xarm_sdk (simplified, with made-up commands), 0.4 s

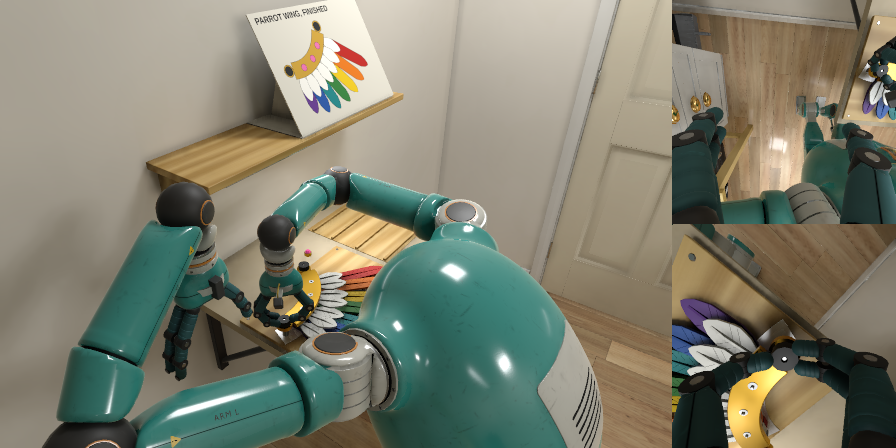R 366 59 47, 0 1 -100, 77 64 1, 19, tips 0 -19 129, 12 16 131, -12 18 131. L 300 289 235, 0 0 -100, 0 -100 0, 126, tips 0 75 145, 12 -74 147, -12 -74 147. Base. Camera -172 605 774, 50 -69 -53, -82 -58 -2
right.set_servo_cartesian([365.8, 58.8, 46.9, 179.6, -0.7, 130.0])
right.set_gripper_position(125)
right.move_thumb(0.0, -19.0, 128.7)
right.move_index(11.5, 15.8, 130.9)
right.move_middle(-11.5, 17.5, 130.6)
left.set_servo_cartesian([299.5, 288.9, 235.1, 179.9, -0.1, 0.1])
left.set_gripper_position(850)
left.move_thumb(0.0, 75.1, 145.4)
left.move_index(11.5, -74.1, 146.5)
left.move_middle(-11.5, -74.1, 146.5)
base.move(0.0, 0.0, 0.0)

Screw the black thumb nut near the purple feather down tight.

right.set_servo_cartesian([365.6, 57.2, 47.8, 180.2, -0.5, 78.2])
right.set_gripper_position(25)
right.move_thumb(0.0, -8.0, 122.7)
right.move_index(11.5, 4.9, 124.9)
right.move_middle(-11.5, 5.6, 124.6)
left.set_servo_cartesian([299.4, 288.5, 235.2, 179.9, -0.1, 0.1])
base.move(0.1, -0.1, 0.0)
